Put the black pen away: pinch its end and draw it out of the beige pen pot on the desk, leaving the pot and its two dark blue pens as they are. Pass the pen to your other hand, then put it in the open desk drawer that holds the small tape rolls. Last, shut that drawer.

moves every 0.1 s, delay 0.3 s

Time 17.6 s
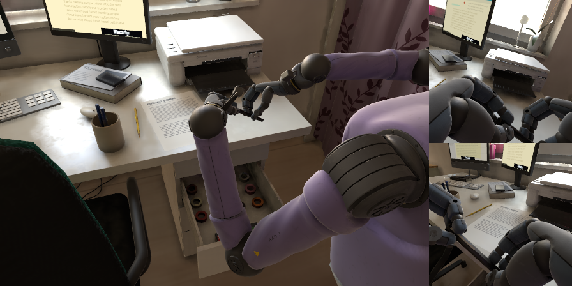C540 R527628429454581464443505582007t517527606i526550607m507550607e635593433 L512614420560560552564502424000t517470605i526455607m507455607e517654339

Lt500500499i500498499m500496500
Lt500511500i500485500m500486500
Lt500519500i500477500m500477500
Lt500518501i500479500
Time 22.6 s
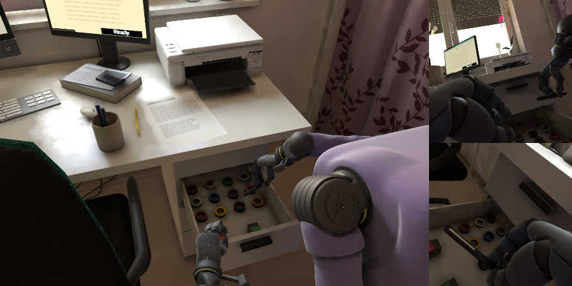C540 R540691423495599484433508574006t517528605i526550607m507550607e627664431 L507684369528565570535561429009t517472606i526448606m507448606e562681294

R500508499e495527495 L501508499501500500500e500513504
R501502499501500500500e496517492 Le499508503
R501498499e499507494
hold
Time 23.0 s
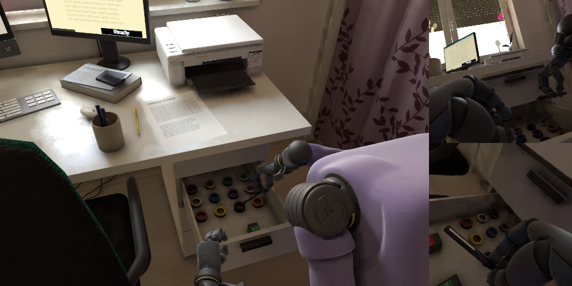C540 R540698422495599484433508574006t517528605i526550607m507550607e625678429 L507691369528565571536561430009t517472606i526448606m507448606e563687296

hold
hold
hold
hold
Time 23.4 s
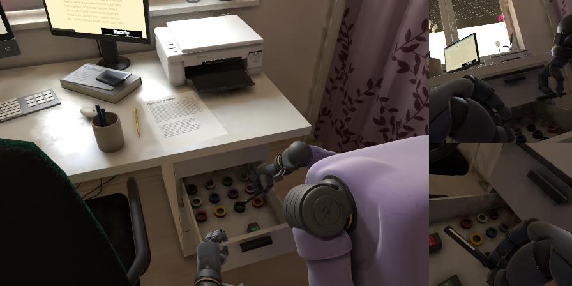C540 R540697422495599485433508574006t517528605i526550607m507550607e625680428 L507691369528565571536562430009t517472606i526448606m507448606e563688296

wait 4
R499508502e502498504
R497519504501499498500e503495509
R496530507502498497500e502492512
R495536509502498497500e501490511
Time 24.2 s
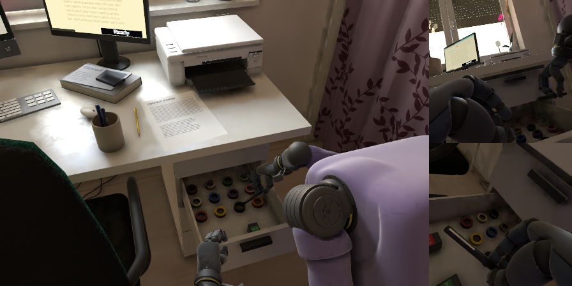C540 R540698422495599485433508574006t517528605i526550607m507550607e625680428 L507691369528565571536562430009t517472606i526448606m507448606e563688296

R496539511501499497500e499489509
R497539510501499496500e497490506
R498537508501499497500e495493502
R498534506501498498500e495500495
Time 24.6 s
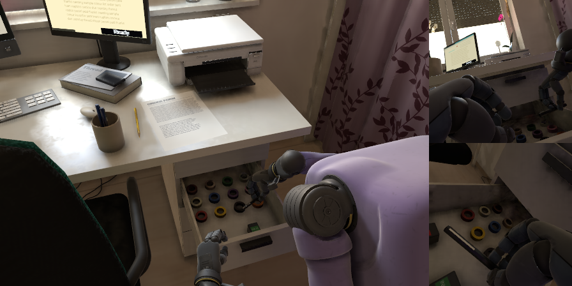C540 R537712426500599488432509572006t517528605i526550607m507550607e625675433 L507691369528565571536562430009t517472606i526448606m507448606e563687296

R499532503501499499500e496506490
R500531500e497509488
R501526499
R501520499
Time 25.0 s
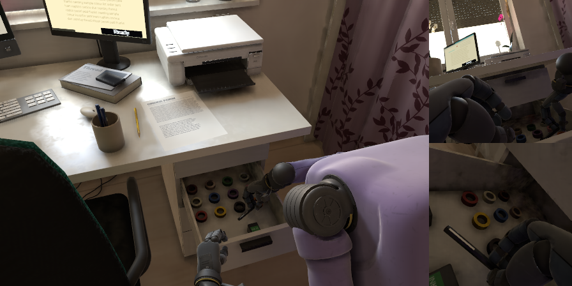C540 R536728430505599489431511571006t517528605i526550607m507550607e623675431 L507691369528565571536562430009t517472606i526448606m507448606e563687296

R501514500
R501509499t501505499i500496498
R501503499t500502500i500499500m500499500
Rt500499500i500501500m500501500
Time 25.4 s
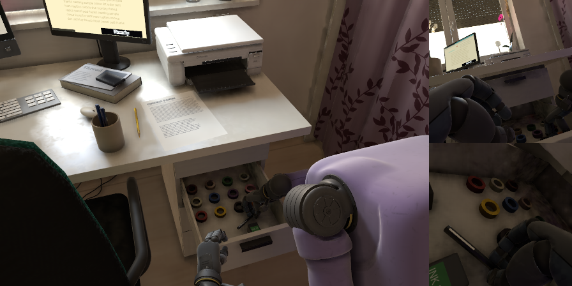C540 R536739429505599489431511571006t517528605i526550607m507550607e623678428 L507691369528565571536562430009t517472606i526448606m507448606e563687296

Rt500497500i500504500m500504500
R501499500t500495500i500506500m500506500
Rt500491500i500511500m500512500
Rt500494500i500508500m500512500
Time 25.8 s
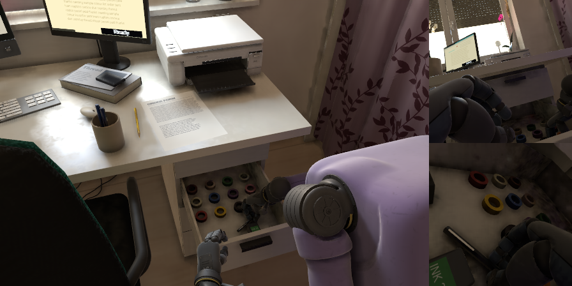C540 R536741429505599489431511571008t517527606i526551607m507551607e623678427 L507691369528565571536562430009t517472606i526448606m507448606e563687296

Rm500511500
Rm500508500
hold
hold
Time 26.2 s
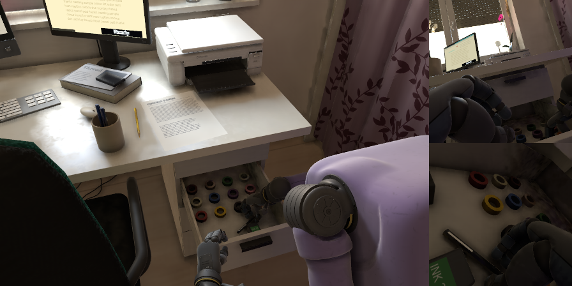C540 R536740429505599489431511571025t516520606i526560606m507560606e623678427 L507691369528565571536562430009t517472606i526448606m507448606e563687296

hold
R501490500 L501504500501500502500t500499500e499500500
R501480500 L502510500502501503500e500500500
R501469500m500501500 L503515499503501504500t500495499i500502499m500501500e501499499
R503462499t500498500i500499500 L504518499503501505500t499498500i500502500m500502500e502497497
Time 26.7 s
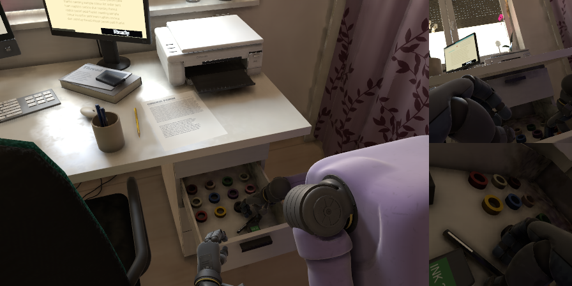C540 R536739429505599490431511571028t516519606i526563606m507563606e623678428 L507692369527565571535562430008t517472606i526448606m507448606e563687296

R506457498m500500501 L505520500503501506500t500497499m500501500e501497497
R510454497t500496500i500503500m500503500e506485519 L505521500503501506500t499500500i500502500m500502500e500498498
R515452496e507478525 L504521500503501506500t500498499m500501500e498499499
R518450495t500495500i500505500m500505500e507472526 L503520500503501506500t500498500i500504500m500504500e497500499
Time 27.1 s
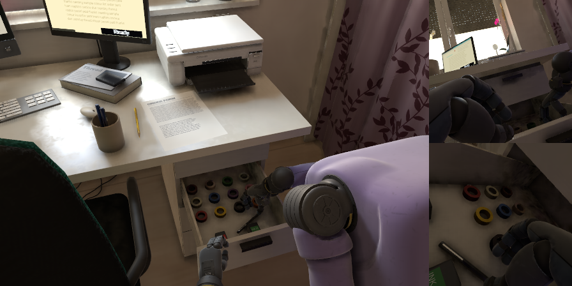C540 R537724429504599490431511571029t516518606i526563606m507563606e625674433 L509700369524563574529568432004t517469605i526449606m507449606e564686296

R518450494e506468525 L503520500503501506500e498504503
R517451494t501495500i500504500m500504500e504462523 L504520500503501506500t500498501i500504501m500504501e500507507
R514458494e502467518 L504516500503501505500t500498501i500504501m500504501e500506506
R511468496e502475512 L503511500t500499500i500501500m500499500e498503502
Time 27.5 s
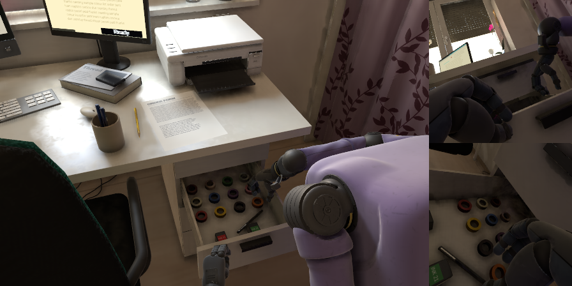C540 R544704427504599490431510571038t516513606i526567606m507567606e628663444 L510710369519562576522573435000t517467605i526452606m507452606e564687296

R506482497t500499500e501486506 L501506500500500502500t500495498i500504498m500502499e497501500
Lt500492497i500506497m500504498
hold
R501499500
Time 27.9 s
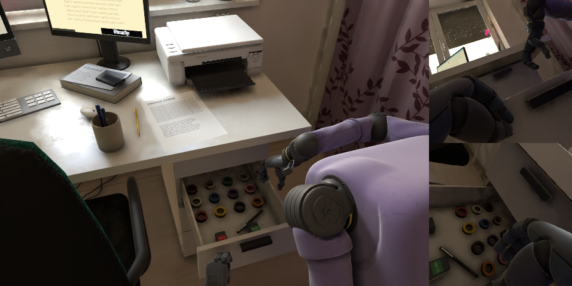C540 R548691426504599490431511571044t517510606i526570606m507570606e628652450 L511716369517560578518576437000t517465605i526455607m507455607e564688297

hold
hold
hold
R500499500 L500498499
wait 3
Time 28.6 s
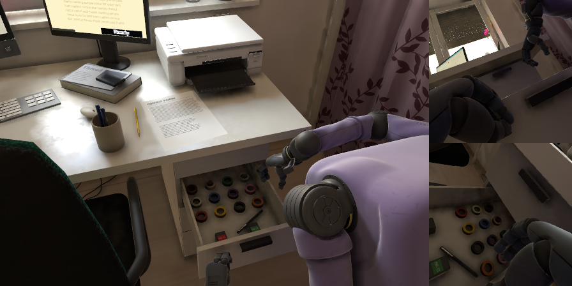C540 R548691426505599489431511571044t517510606i526570606m507570606e628652450 L510716369516561578518576437000t517464605i526456606m507456606e563688297

L499499506
L497499513
L495498518
L494498520e484504502
L491498529501500501500e473500497
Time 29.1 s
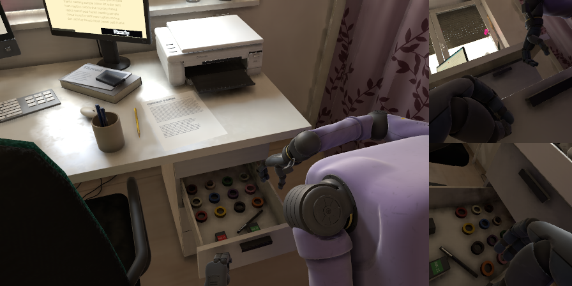C540 R548691426505599489431511571044t517510606i526570606m507570606e628652450 L510716371517561578518576437000t517464605i526456606m507456606e562689298

L488499538502500502500t501493498e464503501
L487499543502500502500e461506506
L487499544501500502500e466511514
L486499544501500503500e473516524
